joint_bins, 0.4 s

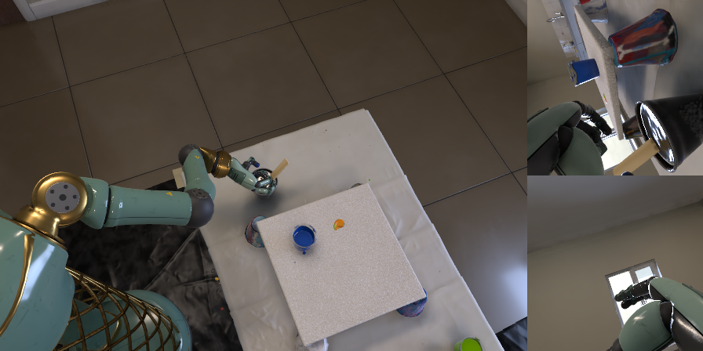R joints 144 87 39 133 24 -17 -46, 338 -93 484, -7 98 -18, 90 14 42, 81, tips 13 -10 103, 18 89 104, 3 89 105. L joints 59 24 -42 87 -1 96 -15, 295 513 112, 43 73 -53, -88 48 -5, 32, tips 12 -9 91, 13 -69 91, 5 -36 62. Torso joints 764. Camera 466 76 1112, -16 39 -91, 92 40 1

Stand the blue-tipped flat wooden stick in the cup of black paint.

128 128 128 128 128 128 128 255 128 128 128 128 128 128 128 128 128 156 114 111 199 120 170 132 100 128 128 128 128 128 128 128 128 128 128
